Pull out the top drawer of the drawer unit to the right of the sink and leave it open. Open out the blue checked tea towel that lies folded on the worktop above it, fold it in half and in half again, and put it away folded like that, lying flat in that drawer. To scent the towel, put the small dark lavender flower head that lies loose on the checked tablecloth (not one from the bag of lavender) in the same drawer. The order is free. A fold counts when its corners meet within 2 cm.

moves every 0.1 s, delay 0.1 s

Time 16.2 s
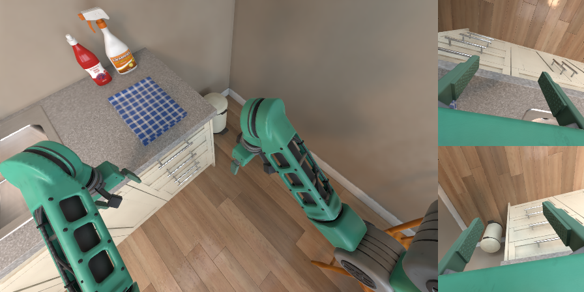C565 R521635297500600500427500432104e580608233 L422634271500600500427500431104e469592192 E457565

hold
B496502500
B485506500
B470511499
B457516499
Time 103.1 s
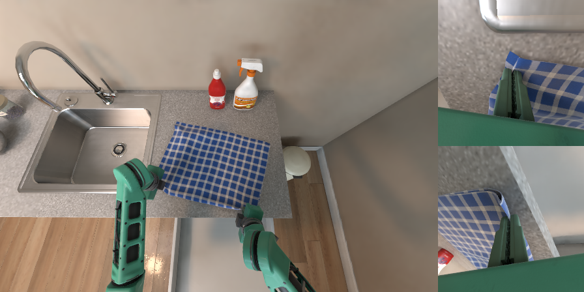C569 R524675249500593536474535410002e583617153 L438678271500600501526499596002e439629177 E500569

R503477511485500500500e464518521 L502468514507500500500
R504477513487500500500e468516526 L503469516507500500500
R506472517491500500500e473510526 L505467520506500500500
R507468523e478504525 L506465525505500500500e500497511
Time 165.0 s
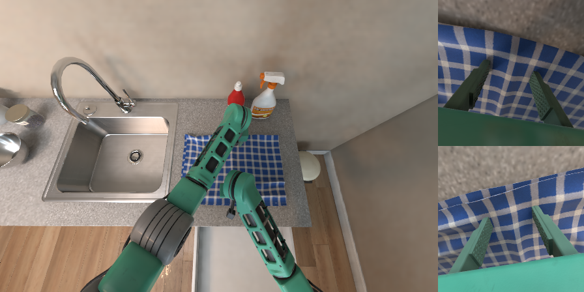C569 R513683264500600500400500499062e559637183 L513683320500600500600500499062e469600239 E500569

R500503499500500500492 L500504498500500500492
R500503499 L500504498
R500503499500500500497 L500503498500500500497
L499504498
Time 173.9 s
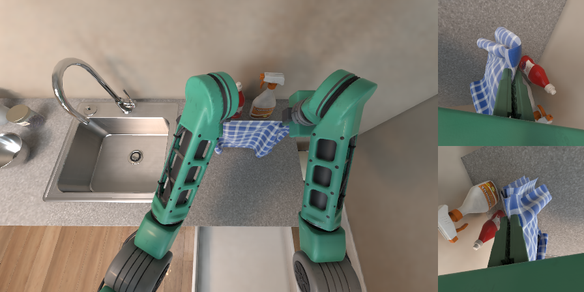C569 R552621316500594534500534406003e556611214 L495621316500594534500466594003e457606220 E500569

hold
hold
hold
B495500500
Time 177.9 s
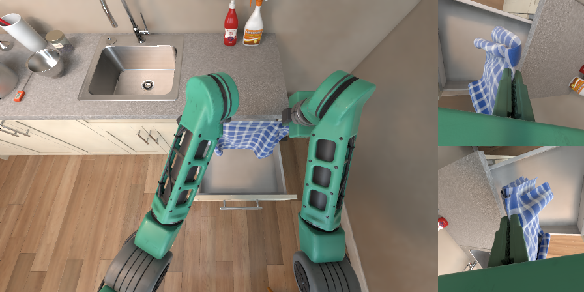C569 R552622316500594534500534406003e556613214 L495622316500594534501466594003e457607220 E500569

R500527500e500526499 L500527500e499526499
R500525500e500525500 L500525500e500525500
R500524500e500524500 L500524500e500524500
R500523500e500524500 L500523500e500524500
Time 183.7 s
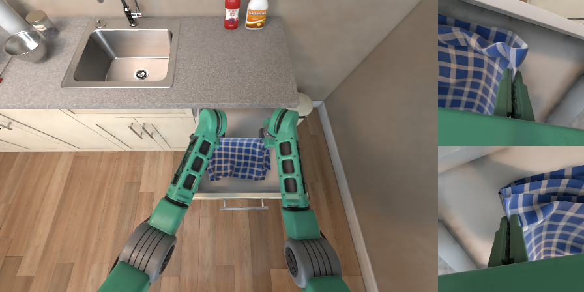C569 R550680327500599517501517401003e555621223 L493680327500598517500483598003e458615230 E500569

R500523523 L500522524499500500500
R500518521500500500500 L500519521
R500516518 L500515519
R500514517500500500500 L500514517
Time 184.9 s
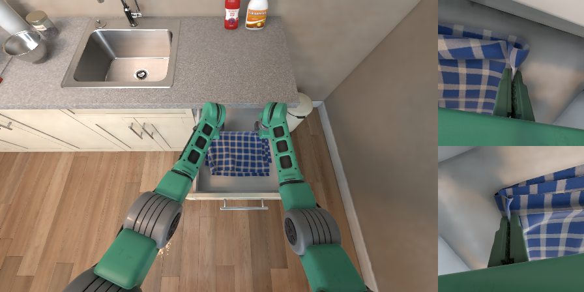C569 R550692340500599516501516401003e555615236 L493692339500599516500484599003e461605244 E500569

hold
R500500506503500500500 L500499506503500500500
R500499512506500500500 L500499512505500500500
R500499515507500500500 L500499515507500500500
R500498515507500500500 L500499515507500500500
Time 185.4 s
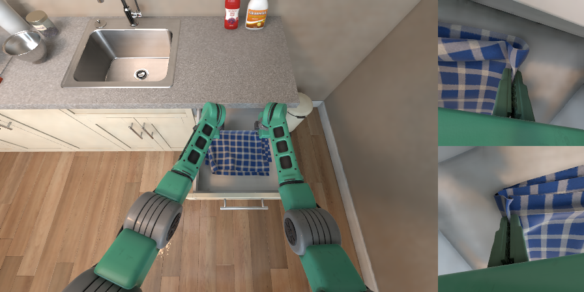C569 R550692343500598521501521402003e555615236 L493692342500598520500480598003e461605244 E500569

R500499509505500500500 L500500509505500500500
R500500503
hold
hold
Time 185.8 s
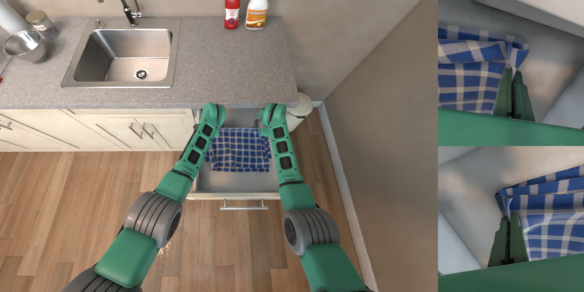C569 R550692346500597526500526403003e555616236 L493692345500597526500474597003e461606244 E500569

hold
hold
R500499499500500500527 L499499500500500500527
R500498499 L499497499
R500497499 L500497499
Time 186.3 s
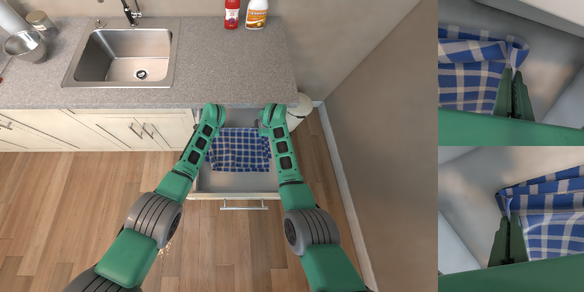C569 R550691346500597526500526403003e555616236 L493691346500597526500474597003e461606243 E500569

R500497500 L500497499
R500497500 L500497500
R500496500 L500497500
R500496499 L500497499
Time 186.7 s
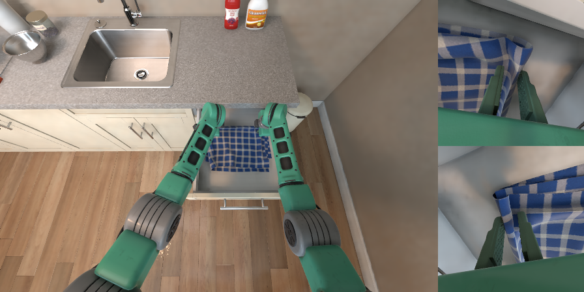C569 R550690345500597526500526403030e555616235 L493690345500597526500474597030e461607243 E500569

R500496499500500500511 L500496498500500500510
R500492497 L500492497
R500486495 L500487496
R500481489498500500500 L501481491499500500500
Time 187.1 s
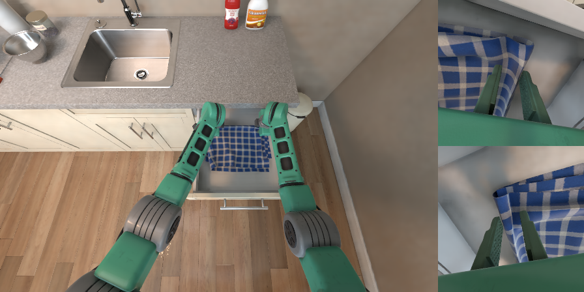C569 R550688345500597526500526403030e555617234 L493688344500597526500474597030e460608241 E500569

R501478482497500500500 L501479484498500500500
R502483468493500500500 L502483470494500500500
R503490455490500500500 L503489457490500500500
R502497449489500500500 L504496450489500500500
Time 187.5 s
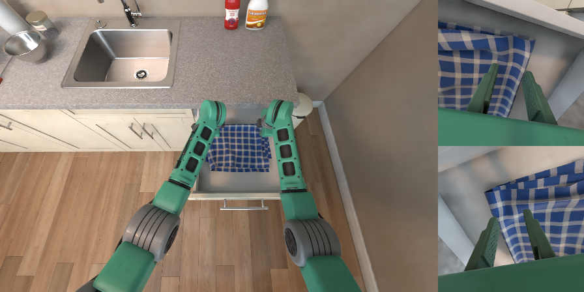C569 R550680335499598520500520402041e555619226 L493680336500598521500479598040e459613233 E500569

R502500448490500499500 L503499449490500500500
R501504449491500499500 L501503449491500500500
R500506450492500500500 L501505450491500500500
R500507450492500500500 L501507450492500500500
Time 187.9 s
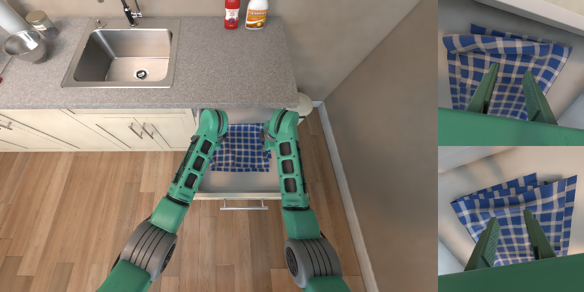C569 R551680315500600508501508400041e556624214 L494680315500600509500491600040e456618222 E500569

R500506452493500500500 L500507454493500500500
R500504469495500500500e501505482 L500505470495500500500e495501484
R500502487 L500502488
hold
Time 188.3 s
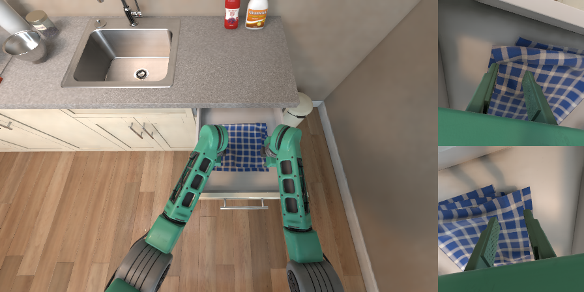C569 R551682299500600500501500400041e556626205 L494682300501600500500500600040e453620215 E500569

hold
hold
hold
R502506500501500500514 L504505504500497500516
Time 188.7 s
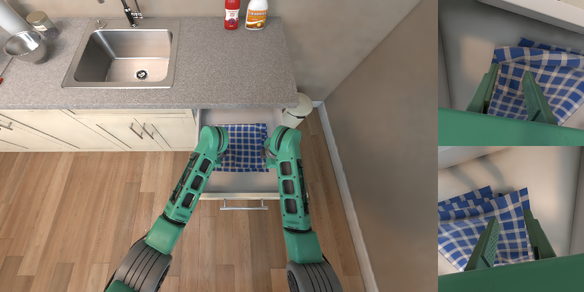C569 R551682299500600500501500400041e556626205 L494682300501600500500500600040e453621215 E500569

R504513499503500500500 L509510506501494500500
R506517498503500500500 L512513507502493500500
R506516498503500500500 L511513507502494500500
R504514499503500500500 L510513508502494500500
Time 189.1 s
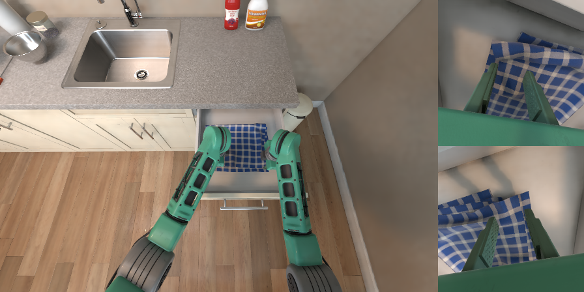C569 R552687299500600503501503400052e557628202 L498686302500600502492498600050e456621217 E500569

R503513499503500500500 L509512507502494500500
R502511499 L506511504
R501510499 L503510502
R500508501 L500510500
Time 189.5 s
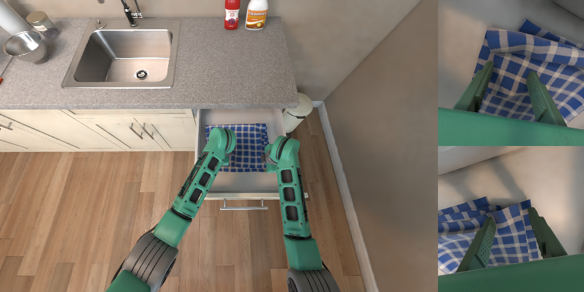C569 R554692298500600506501506400055e557629200 L501691305500600503486497599056e457621219 E500569

R500508500 L500508500
L500505500
R500502500
hold
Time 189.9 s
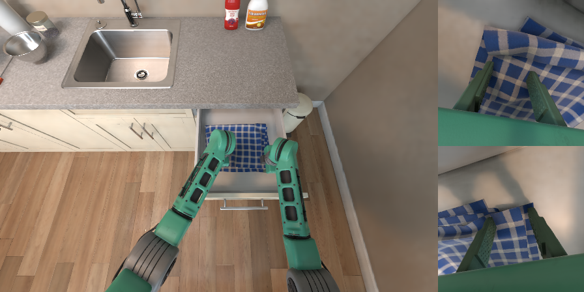C569 R554695298500600506501506400054e557630200 L501694305500600503486497599056e457621219 E500569

hold
hold
R500502499500500500496 L495500499
R500502498501500500490 L491499498
R499502497501500500490 L488499497
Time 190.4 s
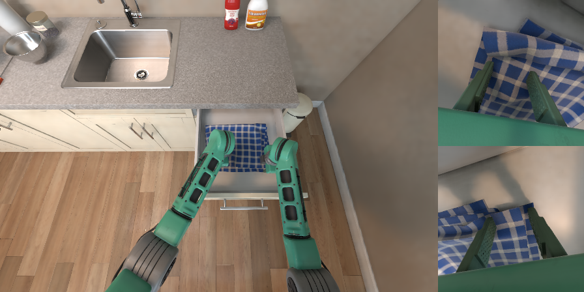C569 R554695298500600507501507400054e557630200 L499694304500600504486496599056e456621218 E500569

L488498498
R500503497 L488497498
R500503497 L489496498
R500502498501500500497 L488497497
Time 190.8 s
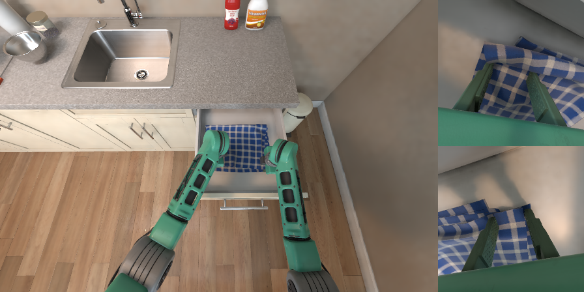C569 R554695297500600507501507400044e557630199 L494693304500600504486496599056e454622216 E500569

R500502498 L488498498
R500501498 L488499498
L489500498
L489502498
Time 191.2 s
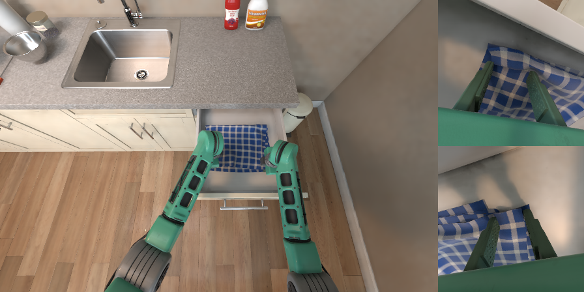C569 R554695297500600508501508400041e557630198 L490692303500600504486496599056e452623214 E500569

L488503497
L489503498
L490504498
L491504498
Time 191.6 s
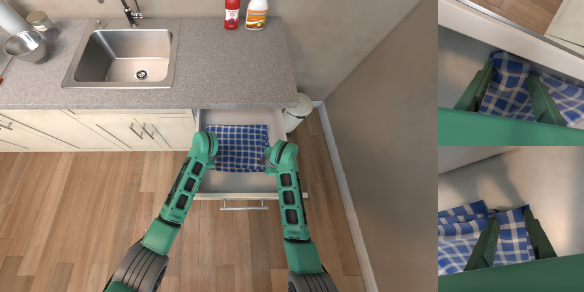C569 R554695297500600508501508400041e557630198 L485693302500600504486496599056e450624212 E500569

L492503498
L495502499
hold
hold
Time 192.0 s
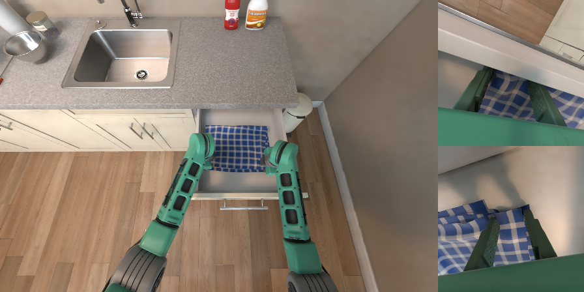C569 R554695297500600508501508400041e557630198 L483694302500600504486496599056e449625211 E500569

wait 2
L500492498
L502485497500500500490
L506482497500502500490
L510485495500506500490
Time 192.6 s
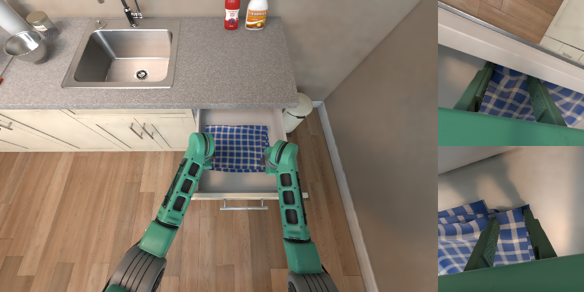C569 R554695297500600508501508400041e557630198 L484690301500600504486496599056e449624211 E500569

L513488493501509500500
L514491492501510501494
L510496494501507501500
hold
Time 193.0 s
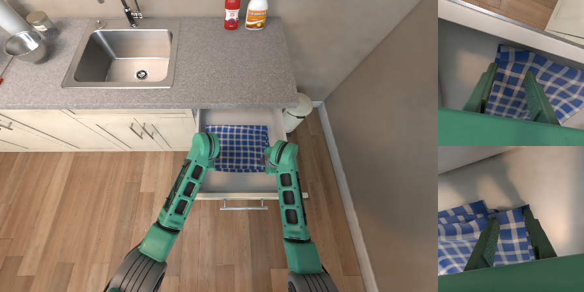C569 R554695297500600508501508400041e557630198 L489686299500600505498495600043e450624209 E500569

hold
L500500500
hold
hold
hold
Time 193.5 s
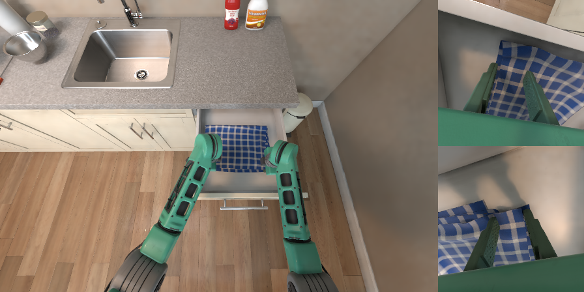C569 R554695297500600508501508400041e557630198 L489686298500600505499495600043e450624209 E500569

L496506500
L493512501
L491516501501500500500
L491515501
L493514500
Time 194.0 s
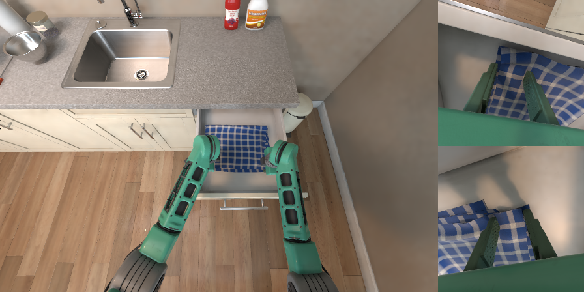C569 R554695297500600508501508400042e557630198 L487690299500600506499494600043e449625208 E500569

L497511500
L499509500
L499508500
L500505500
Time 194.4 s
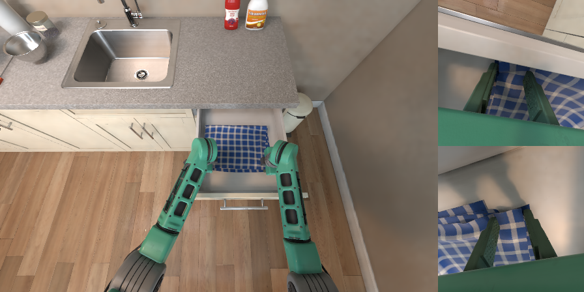C569 R554695297500600508501508400041e557630198 L485695299500600506499494600043e449626208 E500569

hold
L500502499
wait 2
R500502499
R500503500501500500496 L500502499501500500495
hold
R500503500501500500490 L500503500500500500490
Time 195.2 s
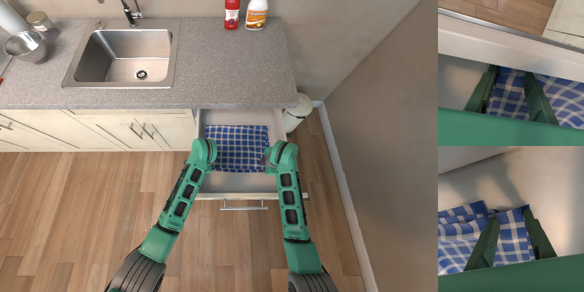C569 R554695297500600508501508400041e557630197 L485695299500600507499493600043e449626207 E500569

R500503501501500500490 L500503501500500500490
R500503502 L500503501501500500490
R500502502502500500497 L500502501
R500502502502500500494 L500502502501500500495
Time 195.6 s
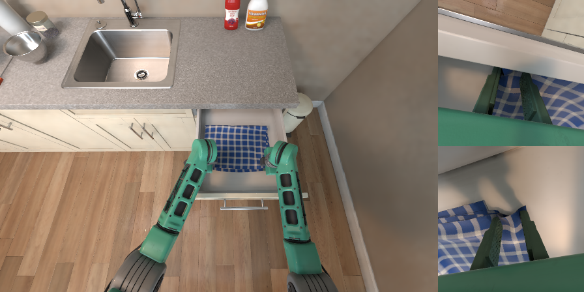C569 R554696298500600509501509400029e557630197 L485696300500600508499492600031e449626208 E500569

R500502502 L500502503
R500502503502500500496 L500502503501500500495
R500502503 L499502503502500500500
R499502503502500500496 L499502502502500500496
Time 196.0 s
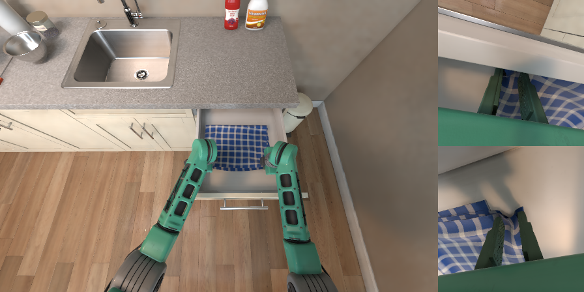C569 R554696299500599512501512401021e557631197 L485696301500600509499491600022e449626208 E500569

R499502503502500500500 L499502502
R500502503502500500496 L500502503502500500496
R501502502502500500500 L500502503
R500502502502500500493 L500501503502500500493
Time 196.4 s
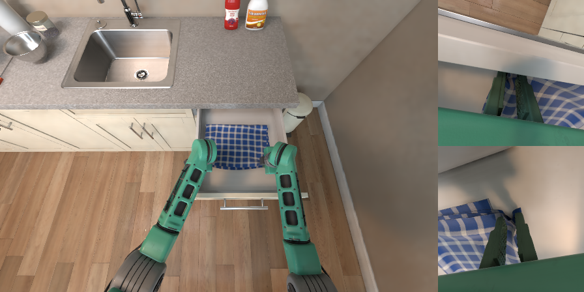C569 R553696300500599514501514401014e557631196 L485696302500599511499489599014e449626208 E500569

R500502503501500500493 L500502504501500500493
R500502505500500500495 L500502505501500500495
R500501505 L499502505
R500501504 L499503503
